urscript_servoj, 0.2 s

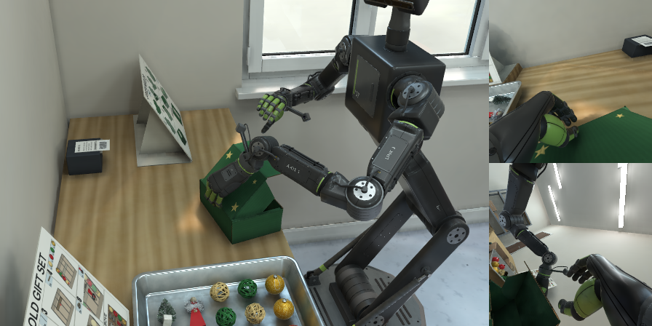R joints 2 47 -27 130 -37 15 62, 384 -54 1036, 64 69 -36, -6 50 86, 45, tips 15 17 124, 21 77 125, 4 77 126, -13 78 121, -28 80 110. L joints 51 36 -57 98 38 -68 74, 567 113 908, 3 -41 -91, -97 -23 7, 6, tips 15 -36 124, 21 -57 126, 4 -58 126, -12 -58 122, -28 -60 109. Torso joints 441. Base. Camera 802 1416 1791, -20 -84 -51, -98 22 2
servoj([0.0326, 0.8260, -0.4671, 2.2607, -0.6495, 0.2620, 1.0770]) # right
rq_move(135) # right
set_thumb([0.015, 0.017, 0.124]) # right
set_index([0.021, 0.077, 0.125]) # right
set_middle([0.004, 0.077, 0.126]) # right
set_ring([-0.013, 0.078, 0.121]) # right
set_little([-0.028, 0.080, 0.110]) # right
servoj([0.8923, 0.6286, -0.9865, 1.7118, 0.6670, -1.1799, 1.2968]) # left
rq_move(238) # left
set_thumb([0.015, -0.036, 0.124]) # left
set_index([0.021, -0.057, 0.126]) # left
set_middle([0.004, -0.058, 0.126]) # left
set_ring([-0.012, -0.058, 0.122]) # left
set_little([-0.028, -0.060, 0.109]) # left
set_torso([0.441])
set_base([0.000, 0.000, 0.0000])

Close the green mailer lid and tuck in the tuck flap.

servoj([0.1469, 0.8470, -0.6477, 2.3448, -0.6740, -0.0353, 1.1311]) # right
rq_move(134) # right
set_thumb([0.015, 0.016, 0.124]) # right
rq_move(234) # left
set_thumb([0.015, -0.034, 0.125]) # left
set_index([0.021, -0.058, 0.126]) # left
set_base([0.000, 0.000, -0.0001])
